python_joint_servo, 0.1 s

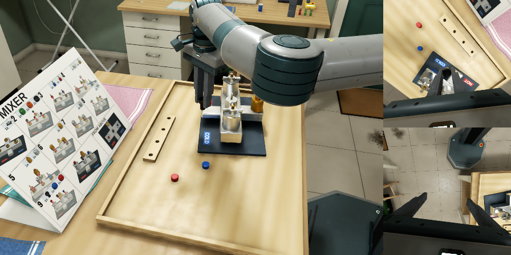R joints 86 43 -59 124 -76 115 -97, 476 -215 264, 0 0 -100, 0 100 0, 128. L joints 98 51 -98 101 94 -87 -64, 611 317 140, 1 1 -100, 91 -42 1, 24. Torso joints 745. Base. Camera 300 1063 687, 33 -71 -63, -91 -42 0
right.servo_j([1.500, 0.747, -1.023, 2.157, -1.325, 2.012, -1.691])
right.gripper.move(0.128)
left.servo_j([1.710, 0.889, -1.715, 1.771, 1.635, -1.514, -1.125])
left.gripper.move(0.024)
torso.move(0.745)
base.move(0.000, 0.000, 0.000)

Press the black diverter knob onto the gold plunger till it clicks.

right.servo_j([1.499, 0.748, -1.024, 2.158, -1.327, 2.011, -1.691])
left.servo_j([1.763, 0.840, -1.696, 1.906, 1.694, -1.547, -0.943])
left.gripper.move(0.016)
